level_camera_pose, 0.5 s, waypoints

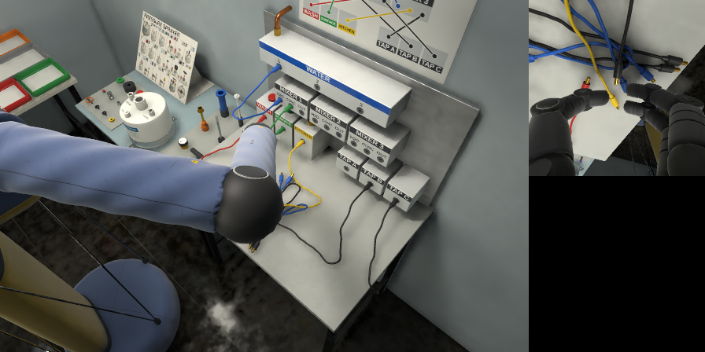R -106 1095 691, -9 100 4, -37 1 -93, 22, tips 0 -23 159, 15 22 160, -15 22 160. Base. Camera 1961, -5 80 60, 100 6 0
R474774423491600504463501407022t500500500i500500500m500500500 B500500500

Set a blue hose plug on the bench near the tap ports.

R473777420491600499516501401023t500499501
